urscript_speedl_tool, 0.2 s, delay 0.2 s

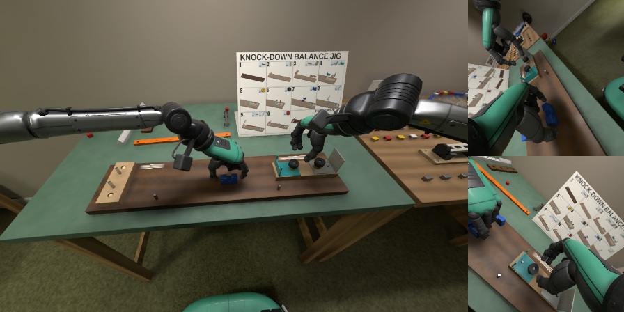R 189 314 323, -1 100 0, -28 0 96, 30, tips 15 24 124, 24 70 125, 7 69 125, -10 40 66, -21 39 59. L -9 382 290, 0 100 2, -99 1 -11, 40, tips 14 -8 124, 15 -84 125, 6 -44 74, -10 -40 66, -21 -39 59. Base. Head -5 38. Camera 435, 1 72 70, 100 -1 0

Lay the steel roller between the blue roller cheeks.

speedl(in_tool([0.000, 0.000, 0.000, 0.00, 0.00, 0.00]), a=5) # right
rq_move(174) # right
set_thumb([0.000, 0.000, 0.000]) # right
set_index([0.000, 0.000, 0.000]) # right
set_middle([0.000, 0.000, 0.000]) # right
set_ring([0.000, 0.000, 0.000]) # right
set_little([0.000, 0.000, 0.000]) # right
speedl(in_tool([-0.028, 0.039, -0.097, 0.00, 0.00, 0.00]), a=5) # left
rq_move(147) # left
set_thumb([0.000, 0.000, 0.000]) # left
set_index([0.000, 0.000, 0.000]) # left
set_middle([0.000, 0.000, 0.000]) # left
set_ring([0.000, 0.000, 0.000]) # left
set_little([0.000, 0.000, 0.000]) # left
set_base([0.000, 0.000, 0.00])
set_head([0.00, 0.00])
